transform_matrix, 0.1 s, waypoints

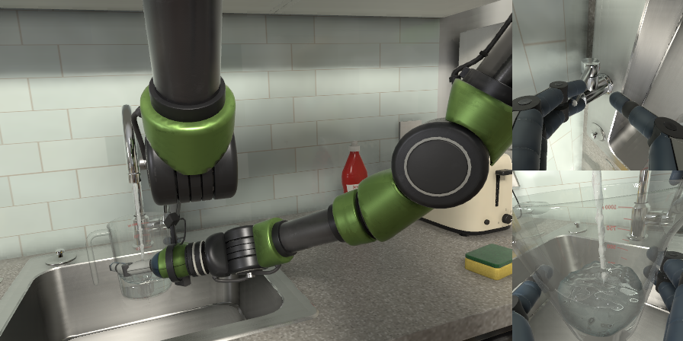R 620 269 55, 85 49 -18, 50 -86 0, 103, tips 0 -60 146, 12 61 147, -12 60 147. L 750 205 115, 67 18 -72, -73 -1 -68, 26, tips 0 22 145, 12 -21 146, -12 -21 147. Camera -119 259 344, 94 -30 -18, -32 -95 -6
right matrix: 0.152 0.503 0.851 0.620 0.092 -0.864 0.494 0.269 0.984 0.003 -0.178 0.055; gripper: 0.103; thumb: 0.000 -0.060 0.146; index: 0.012 0.061 0.147; middle: -0.012 0.060 0.147
left matrix: 0.128 -0.730 0.672 0.750 -0.984 -0.007 0.180 0.205 -0.126 -0.684 -0.719 0.115; gripper: 0.026; thumb: 0.000 0.022 0.145; index: 0.012 -0.021 0.146; middle: -0.012 -0.021 0.147

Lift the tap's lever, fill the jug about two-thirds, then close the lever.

right matrix: 0.152 0.503 0.851 0.620 0.090 -0.864 0.495 0.269 0.984 0.002 -0.176 0.056; gripper: 0.088; thumb: 0.000 -0.027 0.145; index: 0.012 0.036 0.149; middle: -0.012 0.034 0.148
left matrix: 0.128 -0.729 0.672 0.749 -0.983 -0.002 0.185 0.203 -0.133 -0.684 -0.717 0.115; gripper: 0.023; index: 0.012 -0.025 0.147; middle: -0.012 -0.013 0.144
